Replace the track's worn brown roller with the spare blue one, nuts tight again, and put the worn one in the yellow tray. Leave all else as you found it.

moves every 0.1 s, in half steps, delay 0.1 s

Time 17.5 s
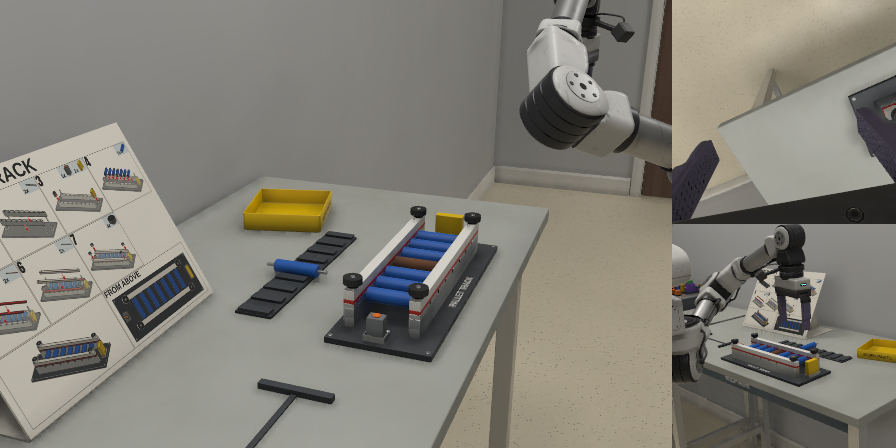C519 R602570599500600500442500418110e577552523

hold
B501499503
B503498512
B506497525
B509495539
B512493551
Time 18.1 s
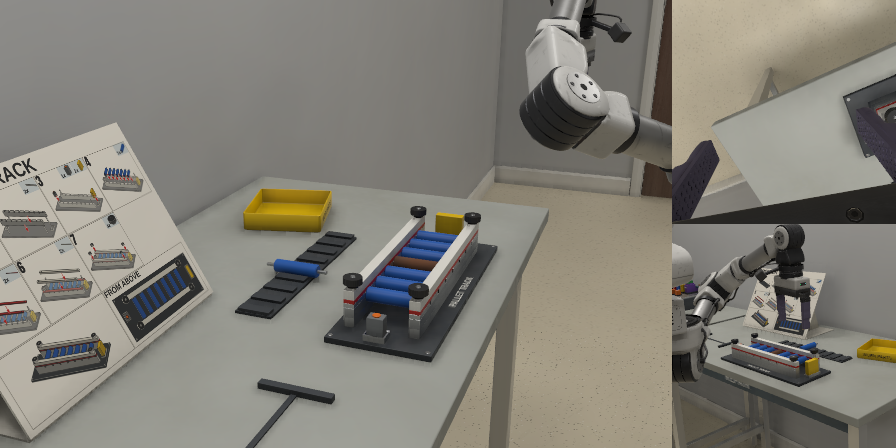C519 R598570596499600500446500416110e575552517

B515491560
B517491568
B518490574
B519490579
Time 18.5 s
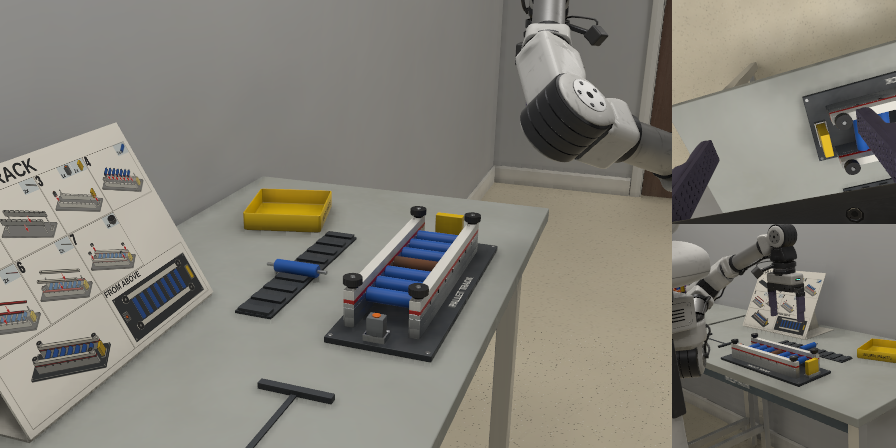C519 R581570582499600500462500408110e573552499

B520490580
B520490579
B519490575
B517491570
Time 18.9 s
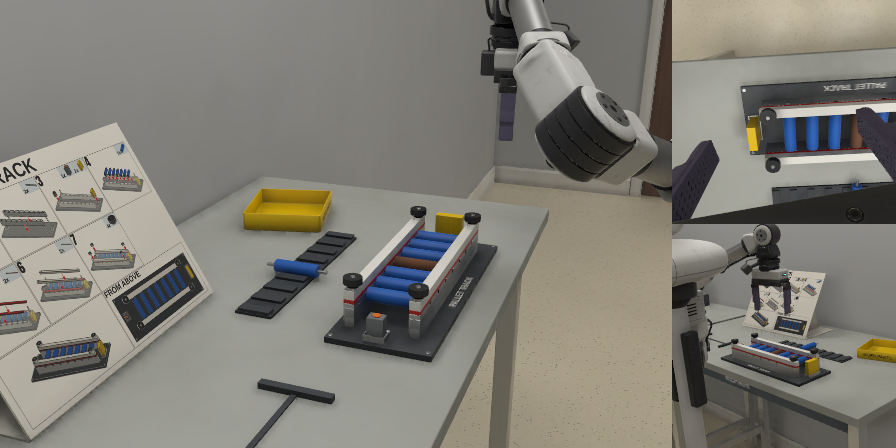C519 R564570559500600500483500401110e574552477

B515492562
B512493553
B510494542
B507496530
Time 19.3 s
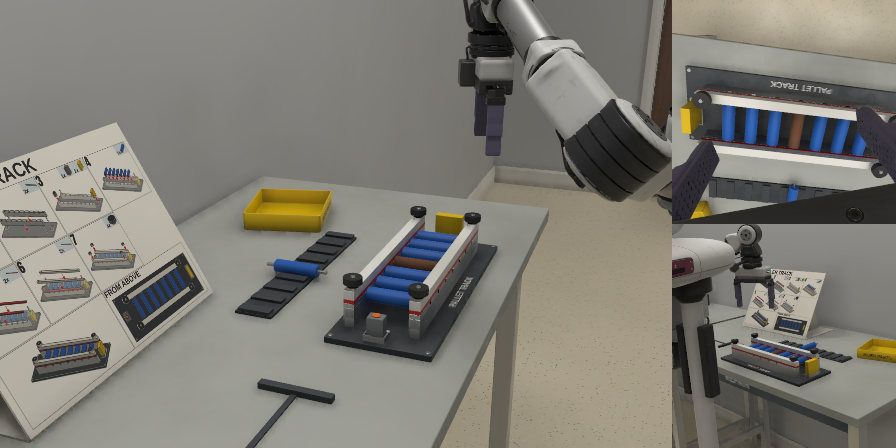C519 R555570540500600500500500400110e578552462

B504497516
hold
hold
hold
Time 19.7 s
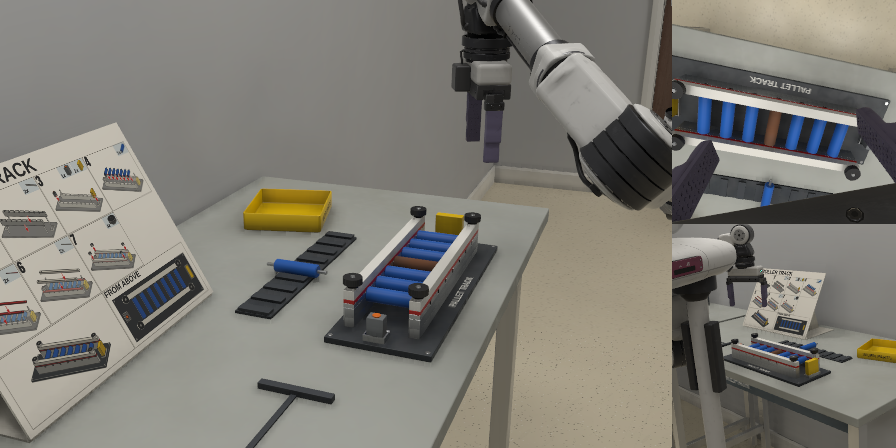C519 R553570536500600500504500400110e579552459

hold
R489510486500490500460e522490488
R477524472500476500460e548476477
R458546450500454500460e574464467
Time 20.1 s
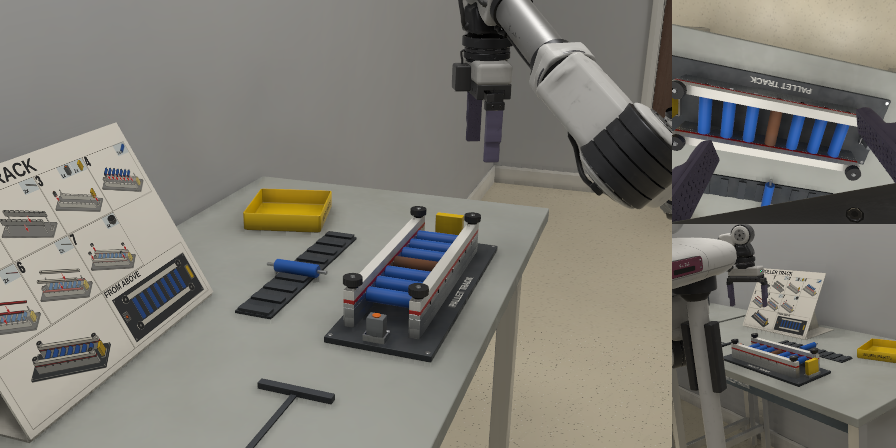C519 R552572534500600500508500400110e584550457

R442564433500438500500e568480468
R430578419500426500460e551506467
R425584414502424501460e536524471
R430584413501424502470
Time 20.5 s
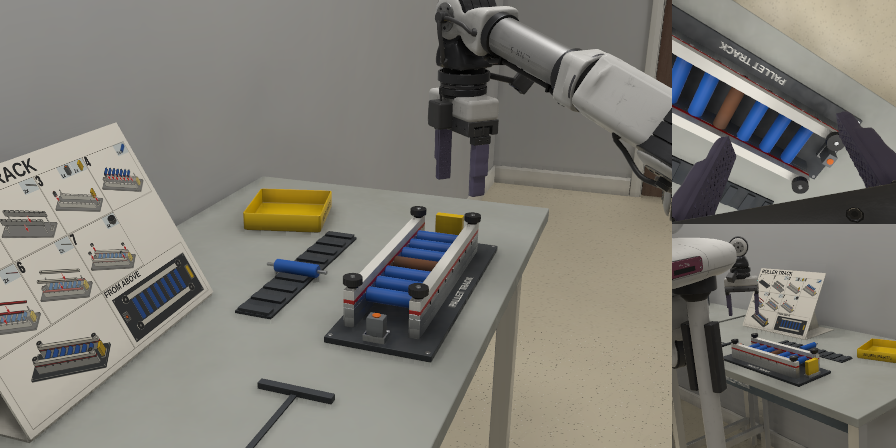C519 R540585521500600500550500413068e594549451

R437576417499428502500
R452558436499444502500
R469540458499462502500
R485520479499482502500
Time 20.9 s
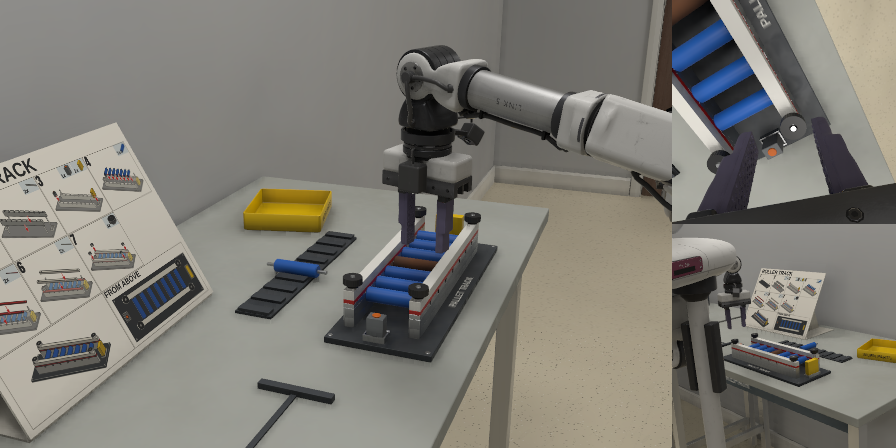C519 R529598507500600500580500440044e597552449

hold
R498500499
hold
hold
R500502500500520500500
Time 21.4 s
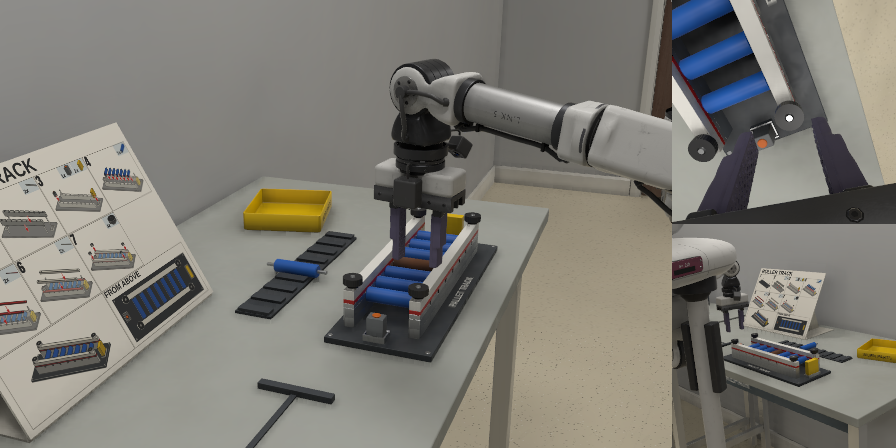C519 R527600504499600500585500447044e598553448

R501506498500544500500
R503510497500574500500
R503512497500596500500
R503512497500606500500e493530494
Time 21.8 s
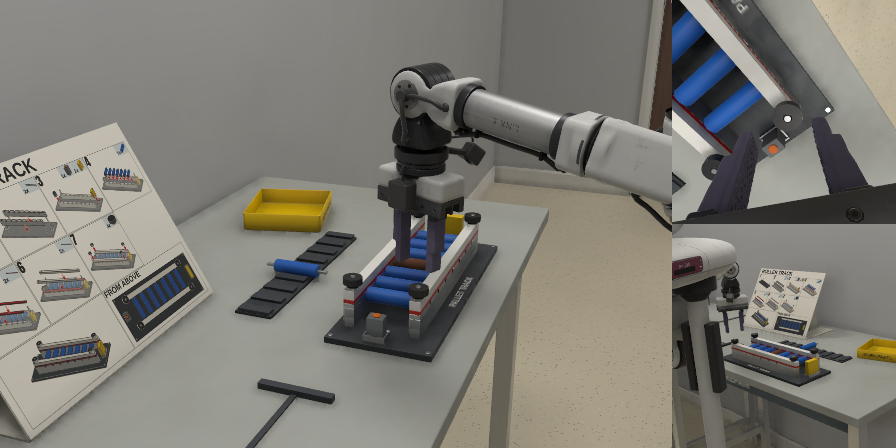C519 R528602503499600500552501415044e597559447

R502514499500608500500e503506497
R503516497498604499500e503506497
R501520498498592499500e497518497
R500530500500562500500
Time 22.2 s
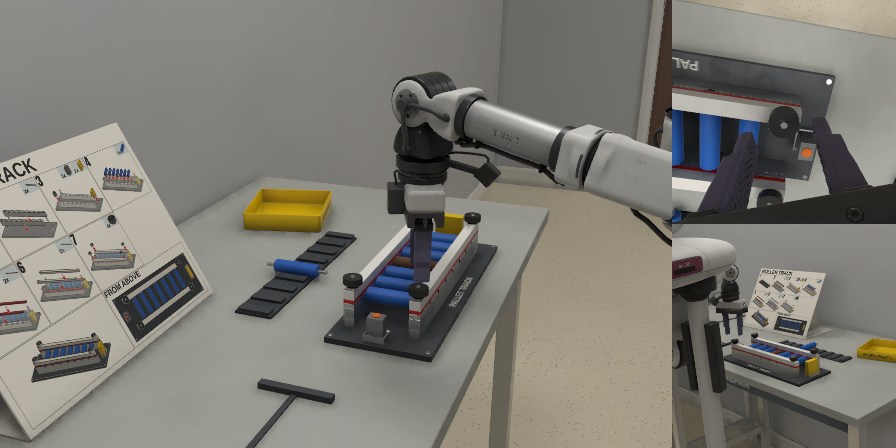C519 R528605503500600500484500401044e596562446

R500538500500532500500
R502532501500512500500
R500520500500504500460
R500510500500500500460
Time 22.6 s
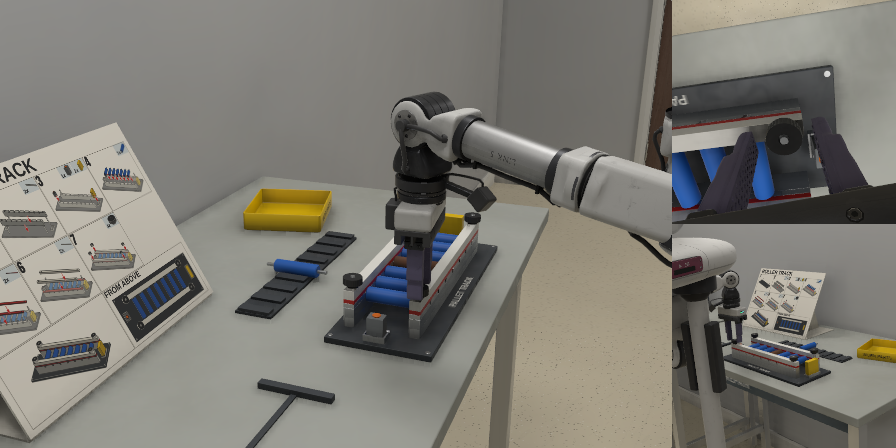C519 R528611503500600500469500405044e596566445

R500504500500500500460
R500500500
R500498500500500500466
hold
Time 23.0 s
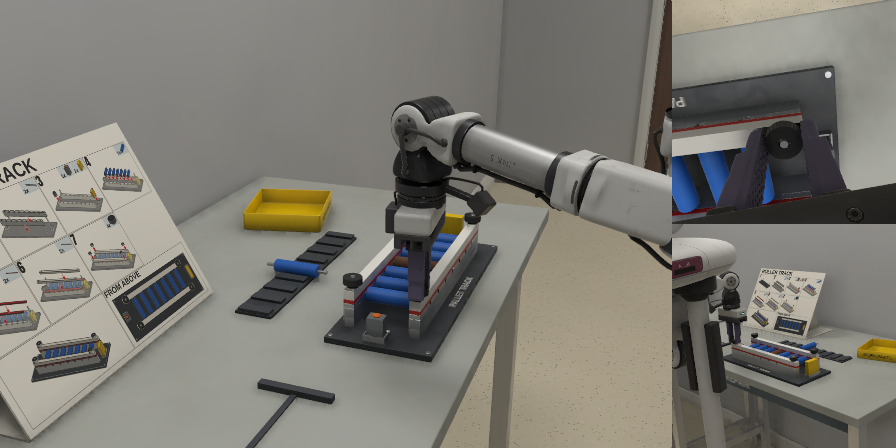C519 R528612503500600500469500405027e596567445

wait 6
R500498500500450500500
R500498500500400500500
R501498498500374500500
R501498498500374500500
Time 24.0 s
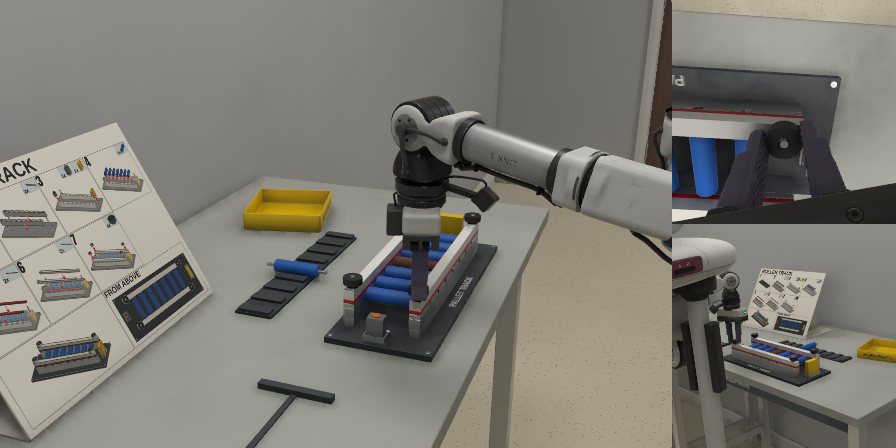C519 R528612503500600500512500401027e597563445

R501498498500374500500
R501498498500372500500
R501498498500372500500
R501498498500372500500
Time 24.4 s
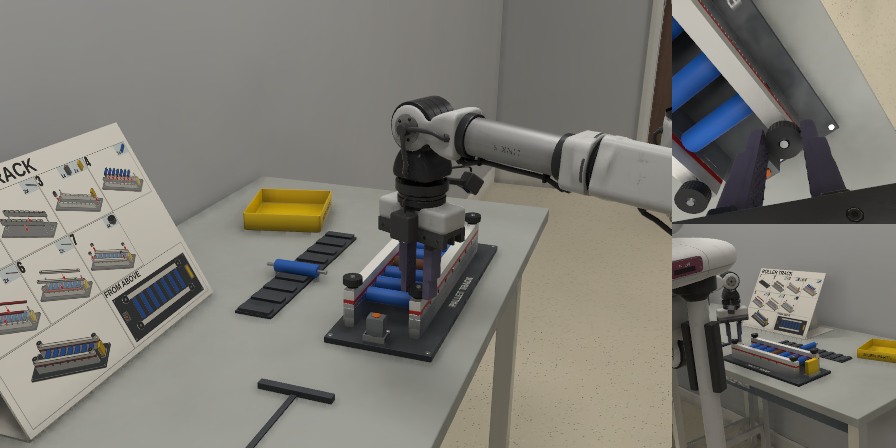C519 R528612503500600500584500446027e599556447

R501498498500372500500e505482504
R501498498500372500500
R501498498500374500500e500502500
R501498498500374500500e500500500
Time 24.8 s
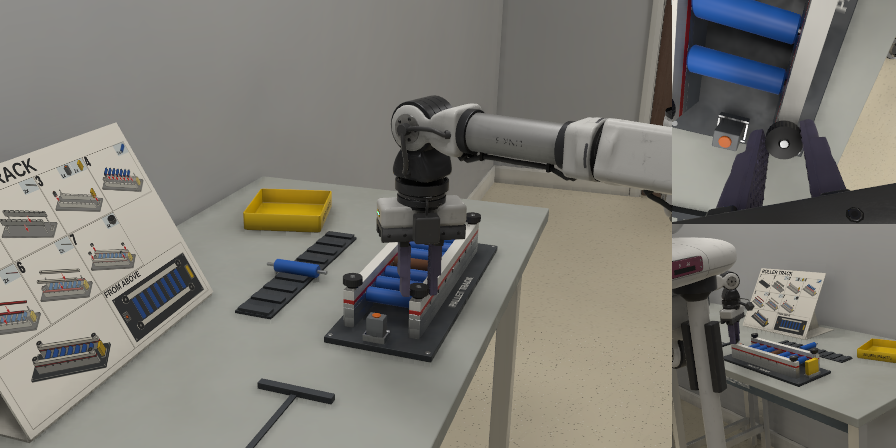C519 R528612503500600500595500532027e600552448

R501498498500372500500e501504498
R502498499500372500500e500500500
R502498499500372500500e501494502
R502498499500372500500e498502501
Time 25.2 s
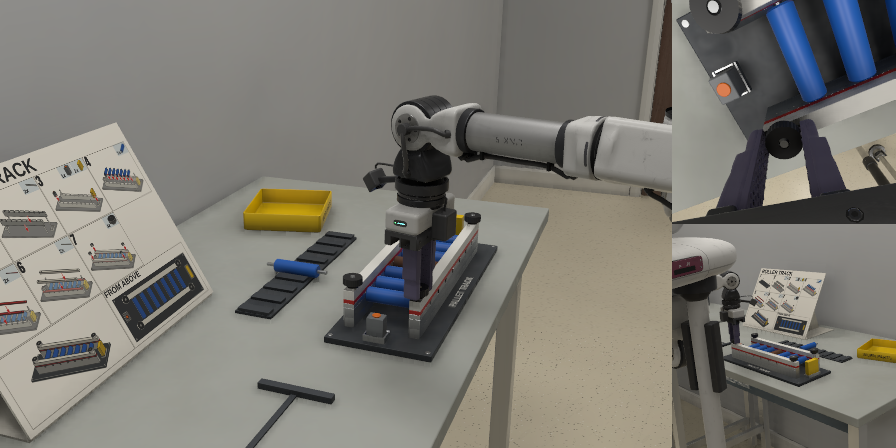C519 R528612503500600500536500593027e600552448

R502498499500372500500
R502498499500374500500e498506499
R502498501500374500500e500500500
R502498501500372500500e499508498
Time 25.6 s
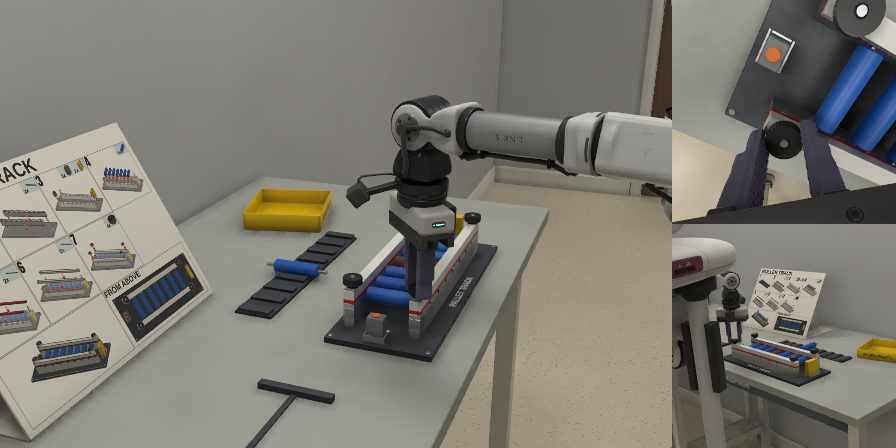C519 R528612503500600500450500587027e599552448

R502498501500372500500e500500500
R502498501500372500500e500498500
R502498501500374500500e501502498
R502498501500380500515
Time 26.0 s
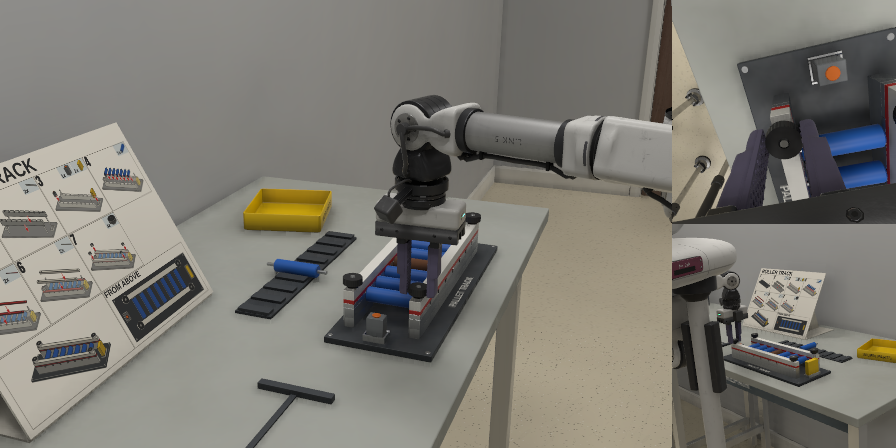C519 R528612503500600500401500516027e599552448

R502498501500420500510
R502498501500462500500
R500498500
hold
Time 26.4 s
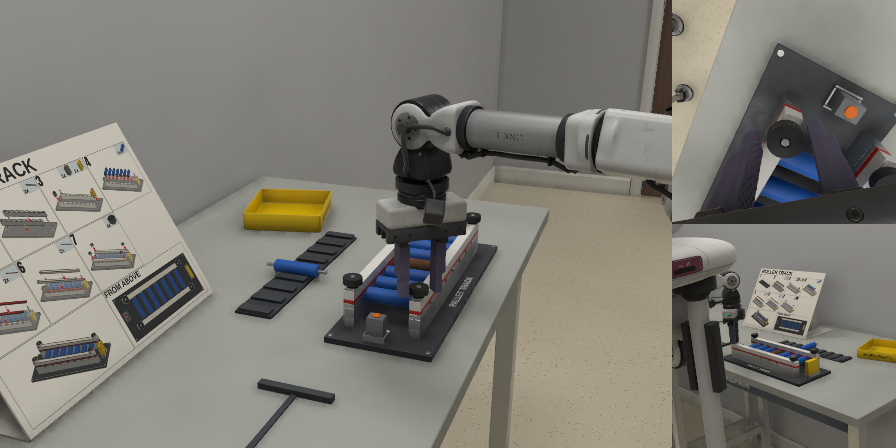C519 R528611503500600500405500468037e600550448

hold
hold
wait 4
R500502500
hold
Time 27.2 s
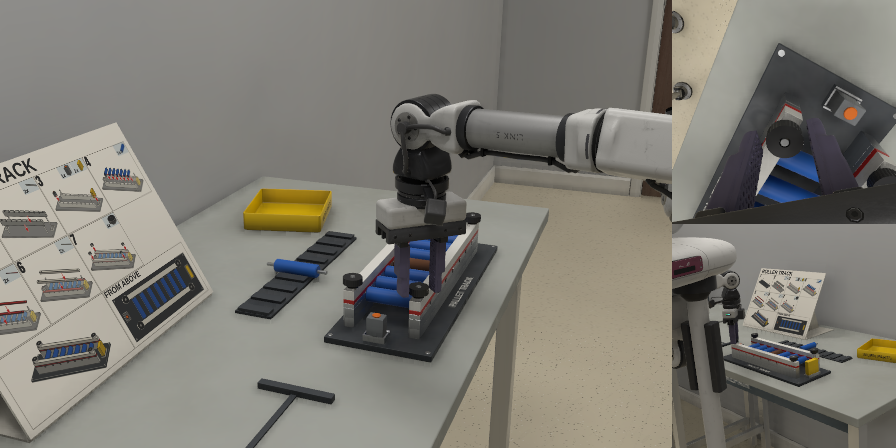C519 R528611503500600500405500468037e600550448

hold
hold
R500500500500548500500
R500500500500598500500e493540488
R500500500500626500500
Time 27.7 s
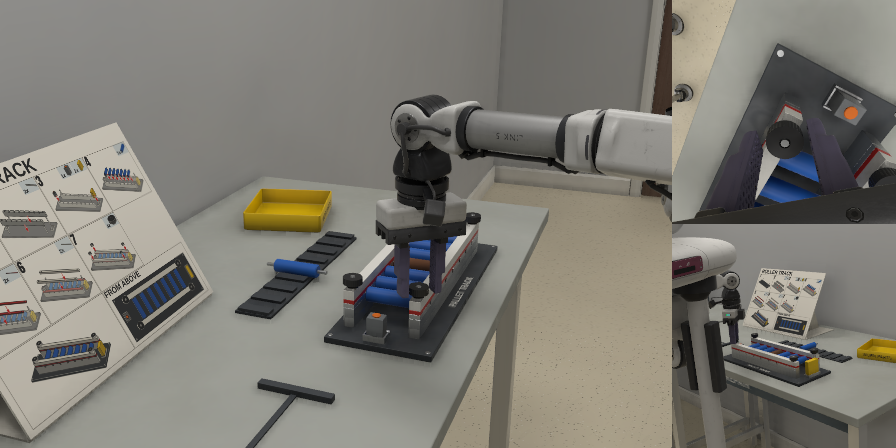C519 R528612503500600500401500488037e599553447

R500500500500626500500
R500500500500626500500
R500500500500628500500
R498502499500628500500
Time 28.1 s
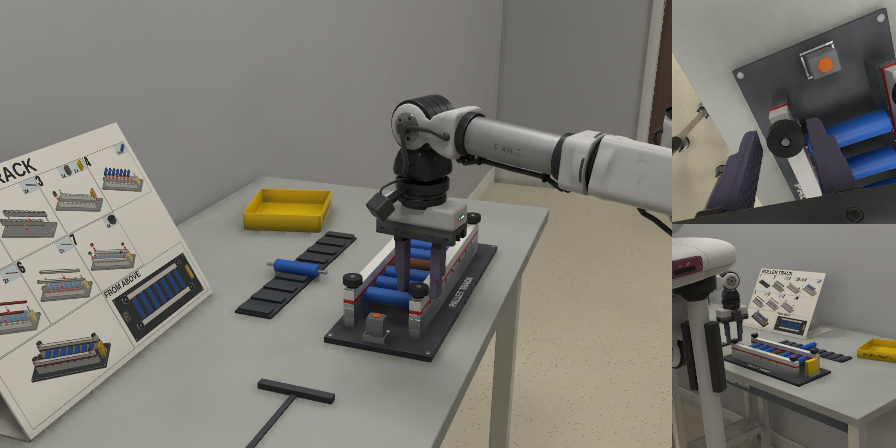C519 R528611503500600500428500569037e597561446

R500502500500628500500
R500500500500626500500e490536497
R500500500500626500500e496516499
R500502500500626500500e499496502
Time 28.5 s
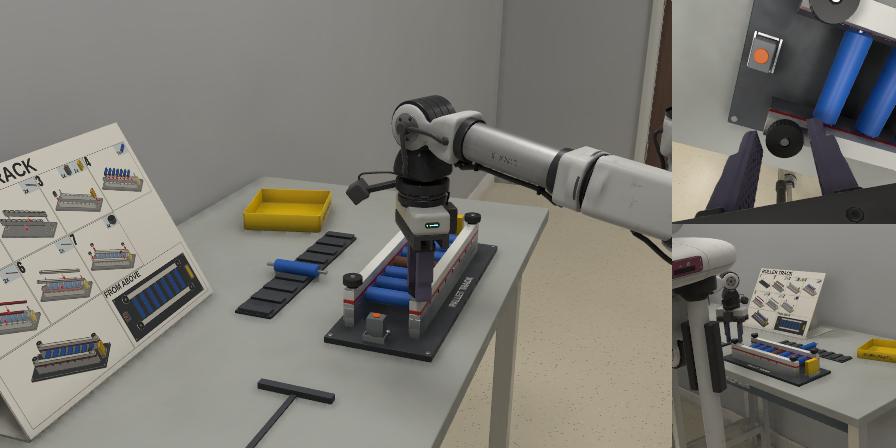C519 R528612503500600500508500600037e596567445

R500500500500628500500
R500500500500628500500e498502501
R500500500500628500500e502494501
R500500500500626500500
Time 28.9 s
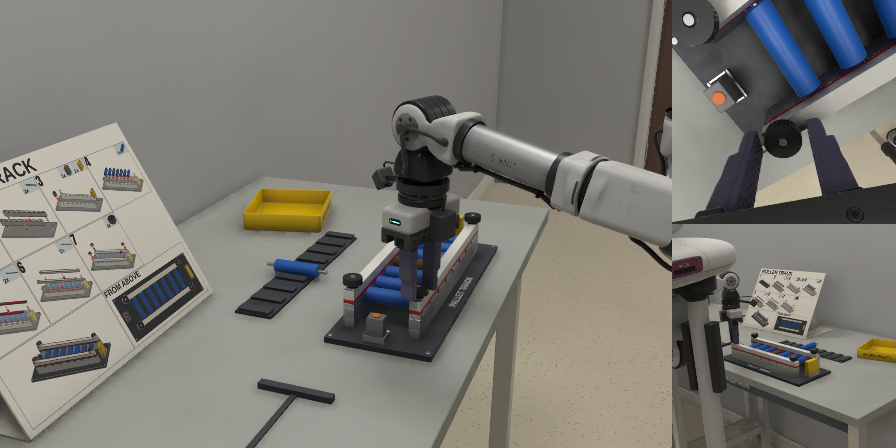C519 R528612503500600500583500556037e596566445

R500500500500626500500
R498502499500628500500e500500500
R500500500500628500500
R502498499500626500500
